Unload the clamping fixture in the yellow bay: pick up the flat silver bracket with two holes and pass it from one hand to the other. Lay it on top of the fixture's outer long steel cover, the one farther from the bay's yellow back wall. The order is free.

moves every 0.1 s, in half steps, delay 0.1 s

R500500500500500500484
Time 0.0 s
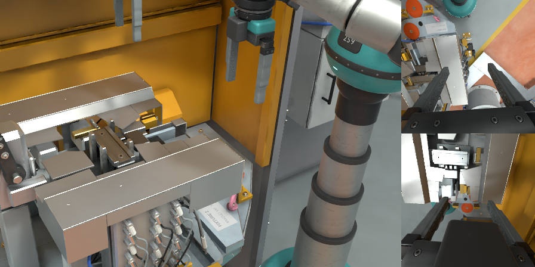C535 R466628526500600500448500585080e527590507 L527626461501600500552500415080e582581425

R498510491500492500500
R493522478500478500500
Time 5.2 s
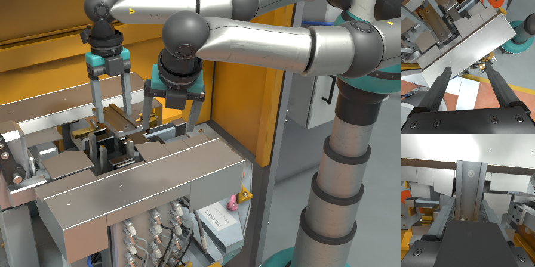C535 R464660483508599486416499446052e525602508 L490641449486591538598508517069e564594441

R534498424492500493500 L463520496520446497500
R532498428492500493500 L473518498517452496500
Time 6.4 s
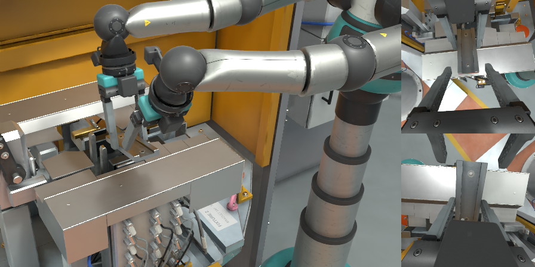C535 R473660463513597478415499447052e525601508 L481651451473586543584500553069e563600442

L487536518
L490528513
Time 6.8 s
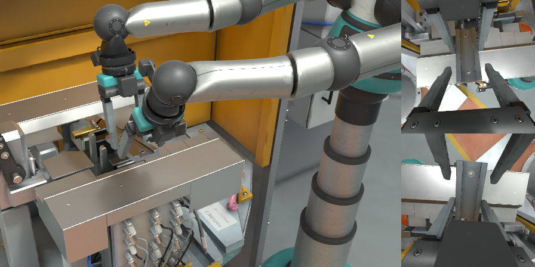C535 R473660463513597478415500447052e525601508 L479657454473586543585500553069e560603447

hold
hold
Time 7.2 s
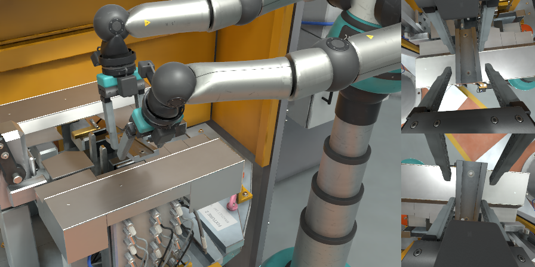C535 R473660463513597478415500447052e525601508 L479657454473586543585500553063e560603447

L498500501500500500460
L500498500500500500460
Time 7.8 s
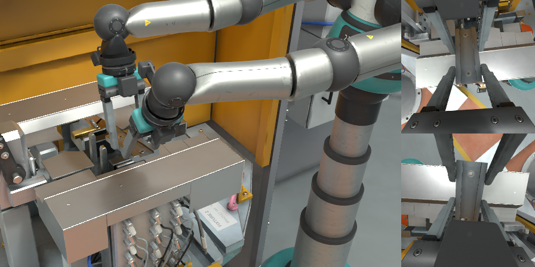C535 R473660463513597479415499447052e525601508 L479657454473586543585500553051e560603447

hold
hold
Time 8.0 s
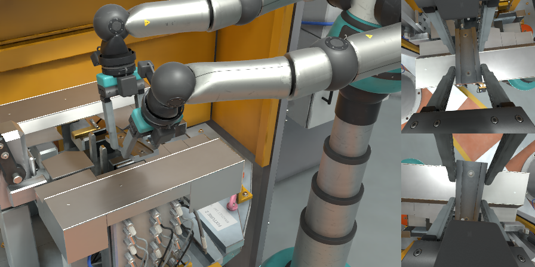C535 R473660463513597478415499447052e525601508 L479657454473586543585500553051e560603447

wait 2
R500500500500500500517
hold
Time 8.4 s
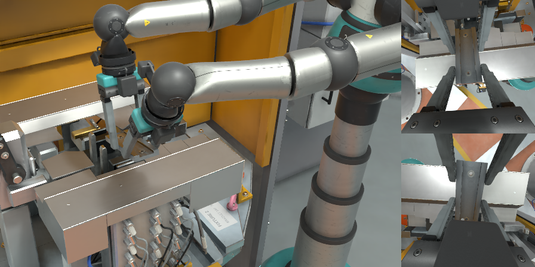C535 R473660463513597478415499447053e525601508 L479657454473586543585500553051e560603447

hold
L500498500
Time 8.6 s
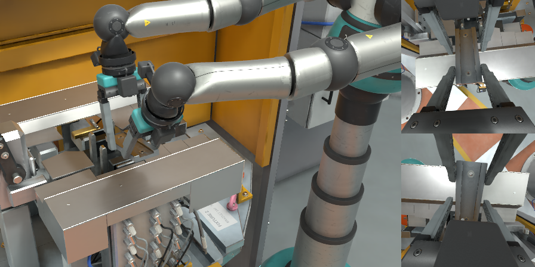C535 R473660463513597478415499447069e525601508 L479657454473586543585500553051e560603448

hold
hold
R498490504 L500500500
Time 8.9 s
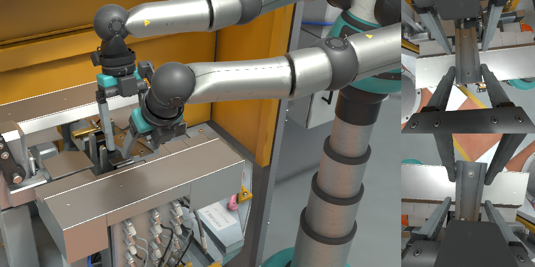C535 R473660463513597478415499447069e525601508 L479657454473586543585500553051e560603447

R494470512 L502506503
R493462513 L504508505500492503500
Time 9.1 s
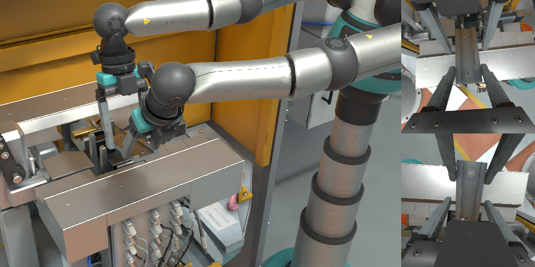C535 R473657464513597478415499447069e525600508 L479658454473586543585500553051e560604447

R495472509 L501508504501480504500
R496484508 L502506503502470506500
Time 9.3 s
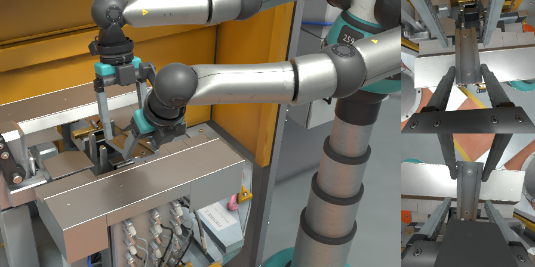C535 R472654465513597478415499447069e525598508 L479659455469586540581502559051e565605440

R495488509 L499504506503466507500
R493486511 L501506507503456507500
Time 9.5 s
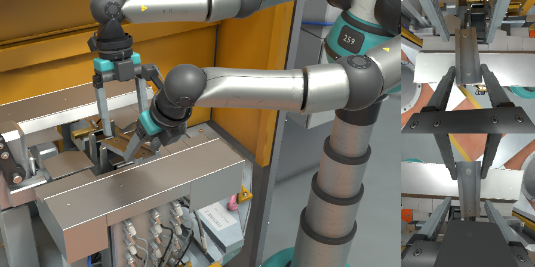C535 R471652466513597478415499447069e525597508 L479660455462585536573503568051e570606434

R493482513 L503508510505448509500
R493482513 L506510511503444510500e537484463
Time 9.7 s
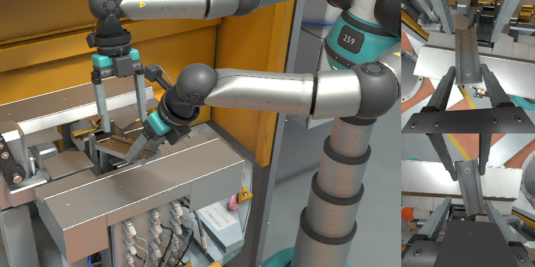C535 R471651468513597478415500447069e524596509 L479661456453583529558505581051e575606429

R491482515 L507510512503444510500e528478475
R491484517 L508512514506444511500
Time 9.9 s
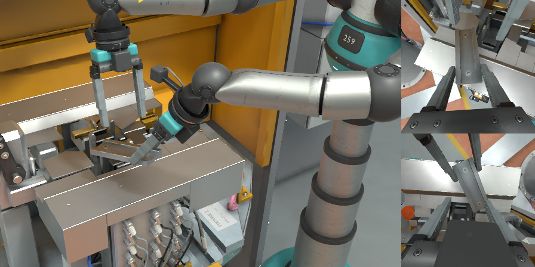C535 R470649469513597478415499447069e523595510 L480662457444581518540507591051e577604426

R489486519 L508514514506444511500
R488486517 L510518510505444509500
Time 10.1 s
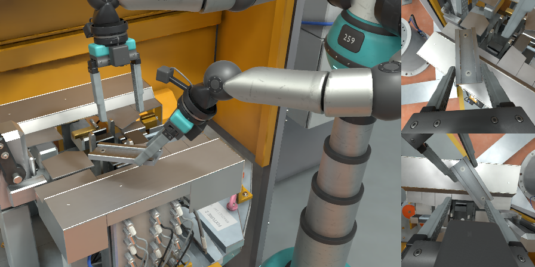C535 R469647471513597478415500447069e523594510 L481664458439579508520506598051e578603426

R487484518 L507518509503444510500
R486484521 L506518508504444512500
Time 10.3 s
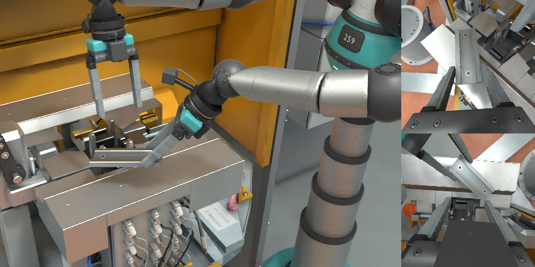C535 R467646473513597478415499447069e521594512 L482666459436577495500506600051e577606427

R489486522 L508518507504442512500
R487488523 L510520503503442510500
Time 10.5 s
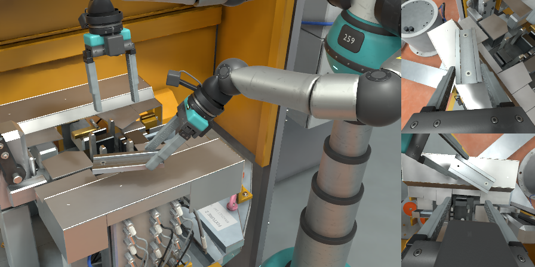C535 R466644475513597478415499447069e521593513 L483668460435574483478504598051e574610430

R486488524 L510520503503446510500
R485488522 L507520502502456509500
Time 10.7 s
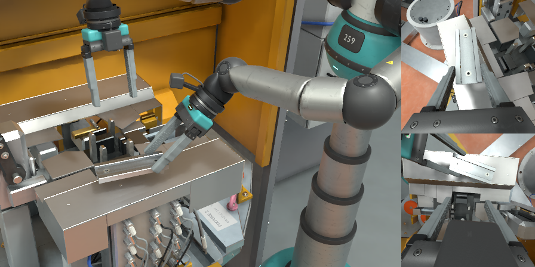C535 R464643478513597478415499447069e519592515 L484671461437572470459502591051e571614434

R488490520 L507522502501468507500e478516530
R488490520 L506522501501482504500e488510517
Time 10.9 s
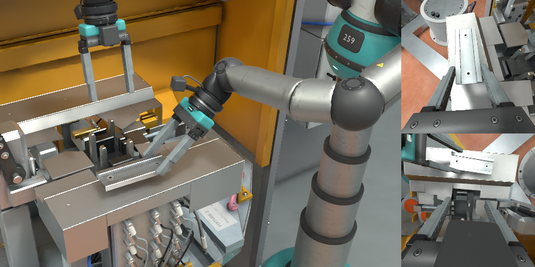C535 R463642480513597478415499447069e518591517 L485673461440570463448501585051e569616438

R488492520 L503522500e498512507
R493494513 L501514502e499512506
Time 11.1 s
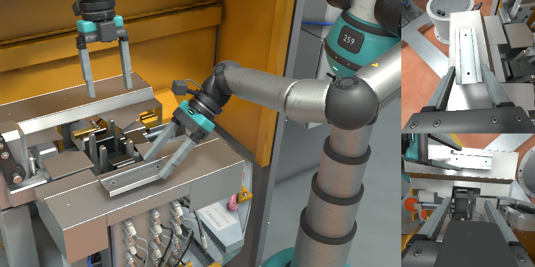C535 R461641482513597478415499447069e516591520 L485675461440570461445500584051e569618439

hold
hold
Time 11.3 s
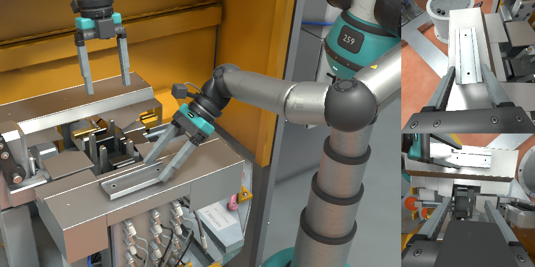C535 R461640483513597478415499447069e516591520 L485676461440570461445500584051e569618439

hold
L500500500
L500504500
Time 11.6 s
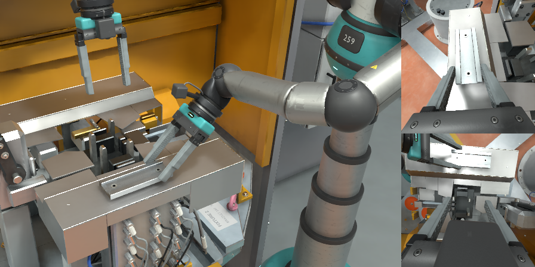C535 R461640483513597478415499447069e516591520 L485676461440570461446500584051e569618439

L500508500
L498510501500500500500
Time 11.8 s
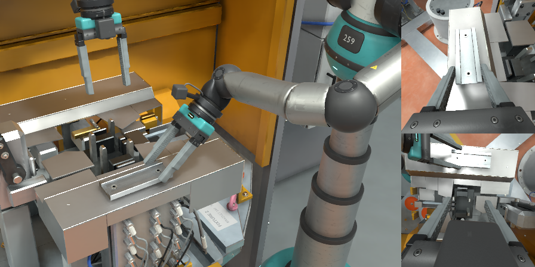C535 R461640483513597478415499447069e516591520 L485677461440570461446500584051e569619439

L498512501
L500512500
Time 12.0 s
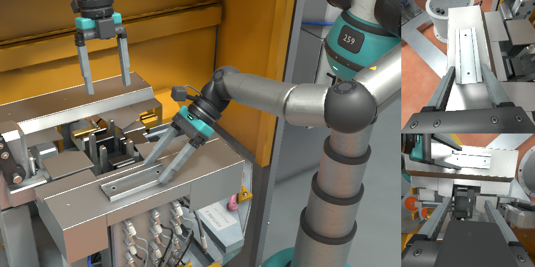C535 R461640483513597478415499447069e516591520 L485678461440570461446500584051e569619440

L503512500
L502500499
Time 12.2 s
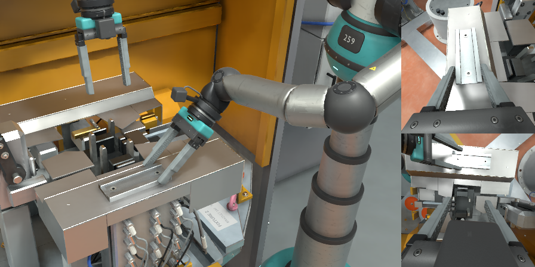C535 R461640483513597478415499447069e516591520 L485678461440570461446500584051e569620440

hold
L500500500
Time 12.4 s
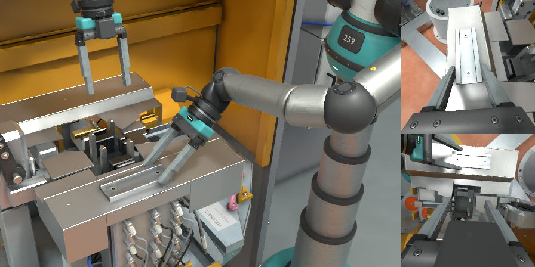C535 R461640483513597478415499447069e516591520 L485678461440570461446500584051e569619439

hold
hold
hold
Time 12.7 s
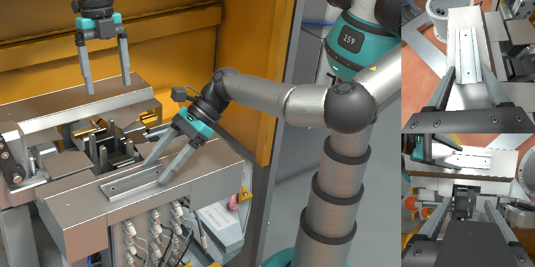C535 R461640483513597478415499447069e516591520 L485678461440570461446500584051e569620440

L503500500502500499517
hold
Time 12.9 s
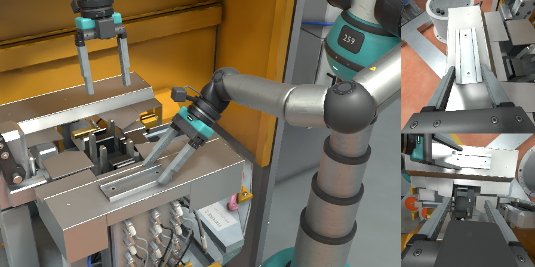C535 R461640483513597478415499447069e516591520 L485678461440570462446500584056e569620439

hold
hold
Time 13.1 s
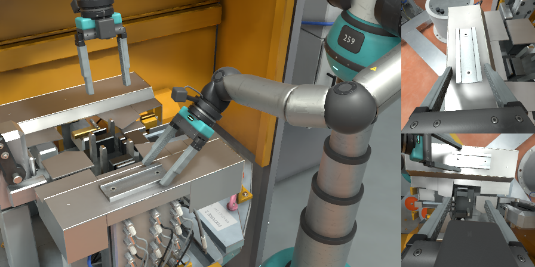C535 R461640483513597478415499447069e516591520 L485678461440571462446500584068e569619439

L500492500
L500476500
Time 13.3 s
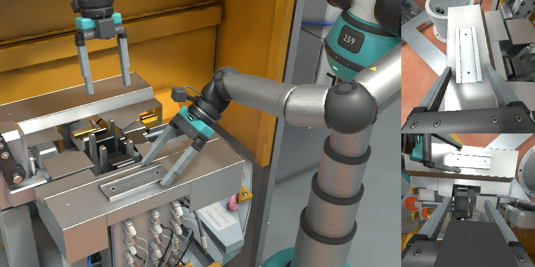C535 R461640483513597478415499447069e516591520 L485678461440571462446500584068e569619439

L504456502
L511440507
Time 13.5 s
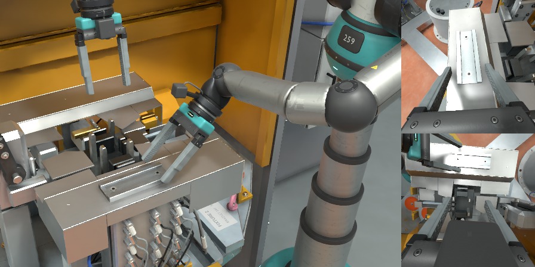C535 R461640483513597478415499447069e516591520 L486673461440571462446500584068e569617438

L516430510
L521428514
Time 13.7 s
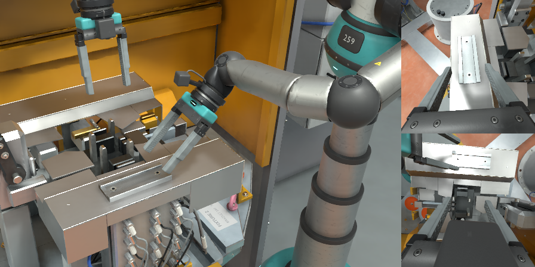C535 R461640483513597478415499447069e516591520 L487666463440571462446499584068e569614437

L521438514
L517452512
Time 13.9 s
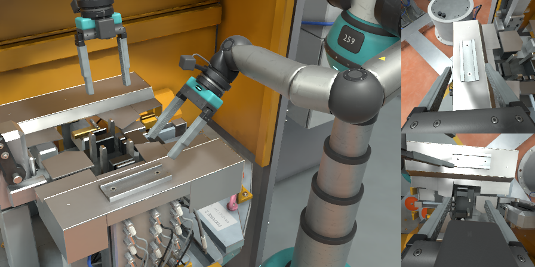C535 R461640483513597478415499447069e516591520 L490659464440571462446499584068e569610436

L512470508
hold
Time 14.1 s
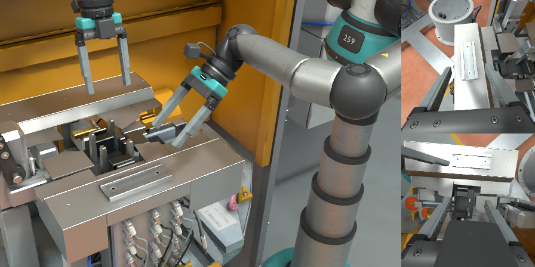C535 R461640483513597478415499447069e516591520 L491655465440571462446499584068e569609435

hold
hold
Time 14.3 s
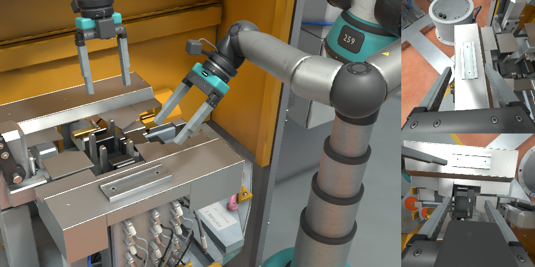C535 R461640483513597478415499447069e516591520 L491655465440571462446500584068e569609435

hold
L500500500
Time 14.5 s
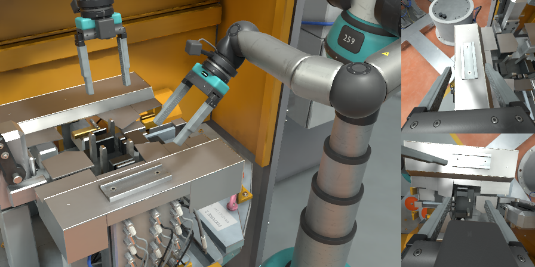C535 R461640483513597478415499447069e516591520 L491655465440571462446500584068e569609435

hold
hold
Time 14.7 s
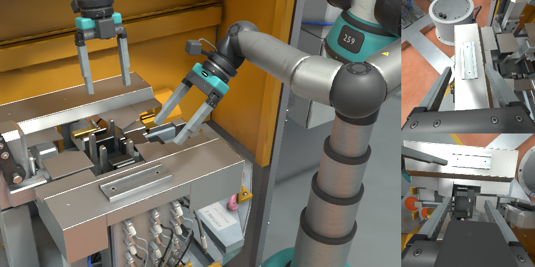C535 R461640483513597478415499447069e516591520 L491655465440571462446500584068e569609435

hold
hold
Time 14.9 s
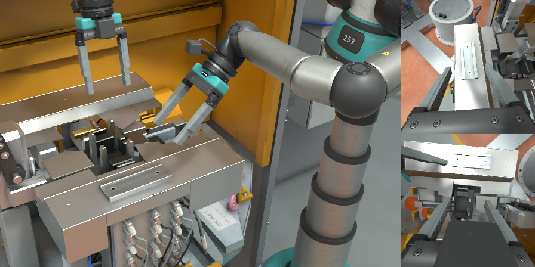C535 R461640483513597478415499447069e516591520 L491655465440571462446500584068e569609435

done
